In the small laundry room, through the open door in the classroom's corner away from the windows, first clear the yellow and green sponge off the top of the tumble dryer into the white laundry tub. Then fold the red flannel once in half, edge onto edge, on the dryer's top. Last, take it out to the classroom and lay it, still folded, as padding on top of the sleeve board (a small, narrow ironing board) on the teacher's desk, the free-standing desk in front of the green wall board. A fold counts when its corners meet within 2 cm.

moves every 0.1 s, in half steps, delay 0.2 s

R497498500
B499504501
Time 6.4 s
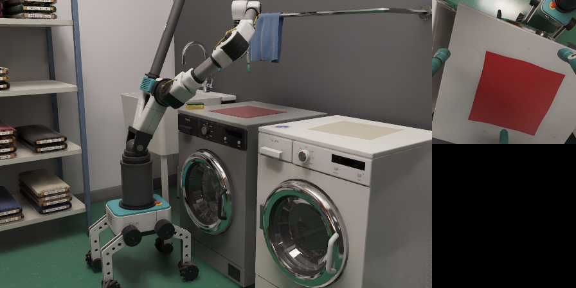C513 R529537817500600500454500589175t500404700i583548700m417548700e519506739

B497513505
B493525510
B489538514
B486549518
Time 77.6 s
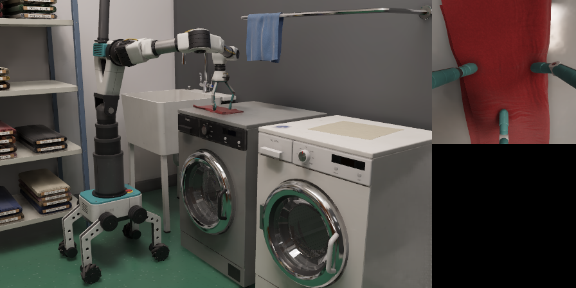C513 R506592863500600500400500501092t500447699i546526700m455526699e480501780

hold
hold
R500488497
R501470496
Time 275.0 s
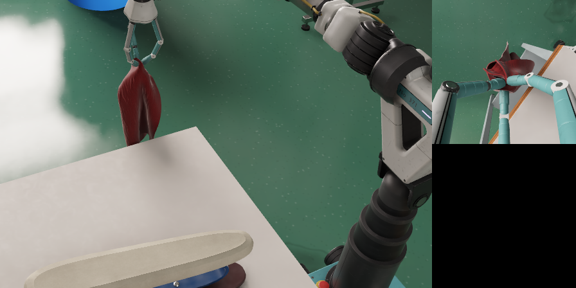C544 R483793628500600500550500413005t500496698i510506698m491506698e565730663

R515606471499502502500
R521580456e489502492
R519546459499502502500
R513518475
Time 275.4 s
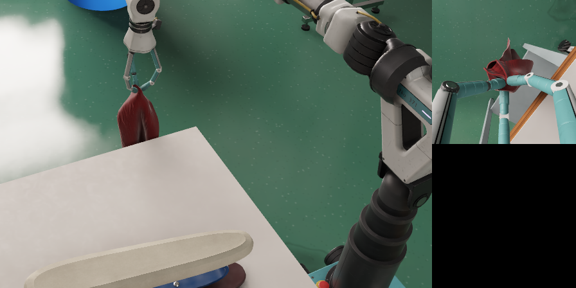C544 R484815626500600500550500413005t500496698i510506698m491506698e565733663

hold
hold
hold
hold
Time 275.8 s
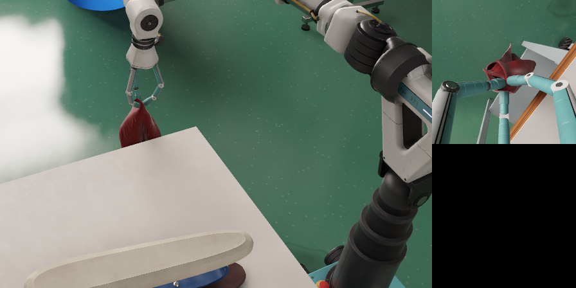C544 R486821621500600500549500413005t500496698i510506698m491506698e564733662

hold
hold
R501496498
hold
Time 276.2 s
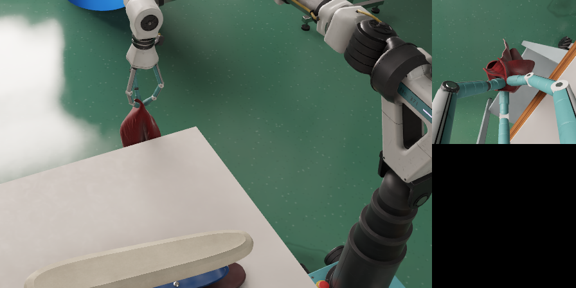C544 R486821621500600500549500413005t500496698i510506698m491506698e564733663

hold
hold
hold
R515500471500502500500
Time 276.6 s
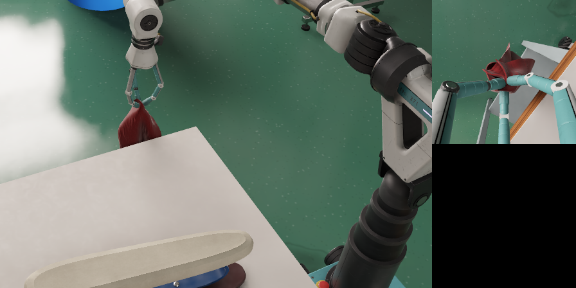C544 R485821621500600500549500413005t500496698i510506698m491506698e564733662

R527506441
R534508416500502500500
R534508409500502500500
R531506410500504500500
